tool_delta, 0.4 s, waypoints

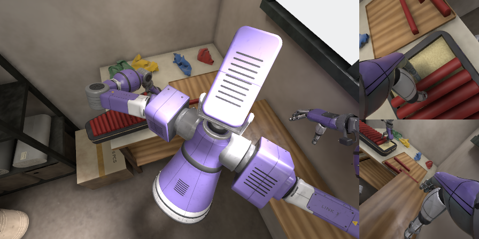R 500 634 325, 0 100 0, -43 0 90, 96, tips 15 -12 123, 21 106 124, 4 106 125, -13 107 122. L -184 925 673, -42 88 -22, -79 -47 -39, 18, tips 15 -24 125, 15 -70 125, 6 -43 73, -10 -40 66. Base. Camera 1006, 0 86 51, 100 0 0

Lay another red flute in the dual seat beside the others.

L501507504500500500501t500500500i500500500m500500500r500500499 B500500500
